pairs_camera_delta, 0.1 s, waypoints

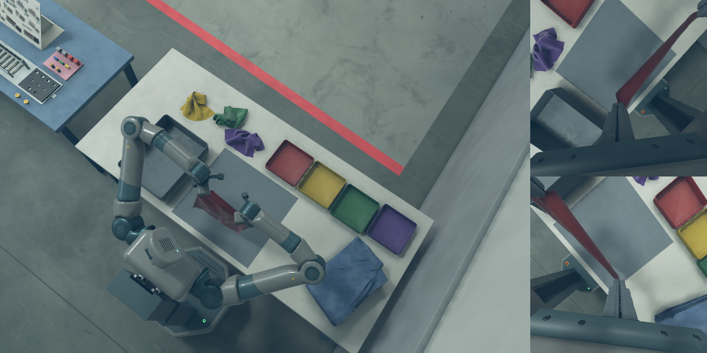R -74 213 1869, -6 29 96, 99 -9 8, 2. L -282 69 1910, -5 34 94, 21 92 -32, 2. Base. Camera 2976, 5 -34 -94

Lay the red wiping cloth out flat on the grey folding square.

R: position x=+0 y=+10 z=+25 rotation rx=+2.1 ry=+0.7 rz=+2.3 grip=+1 | L: position x=+1 y=+11 z=+23 rotation rx=-0.3 ry=-0.3 rz=-2.2 grip=+2 | base forward=+0 left=+0 turn_left=+0.0
